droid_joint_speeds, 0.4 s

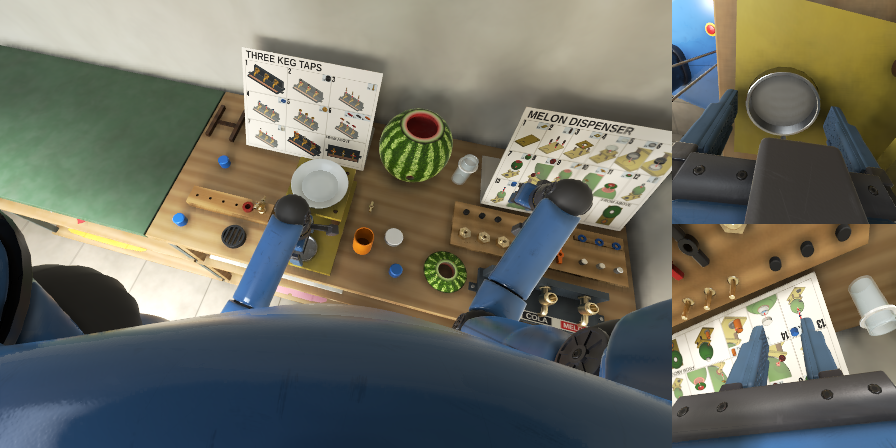R joints 31 7 104 6 -82 -7, 516 -452 150, 45 -16 -88, 38 92 3, 36. L joints -17 -8 106 0 -98 97, 375 127 45, 0 0 -100, 99 -17 0, 94. Torso joints 742. Base. Camera 90 6 864, 40 4 -91, 9 -100 0

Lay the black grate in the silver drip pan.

[0.00, 0.00, 0.00, 0.00, 0.00, 0.00, 0.62, 0.15, -0.04, 0.31, -0.02, -0.27, -0.56, 0.00, 0.000, 0.000, 0.000, 0.000]
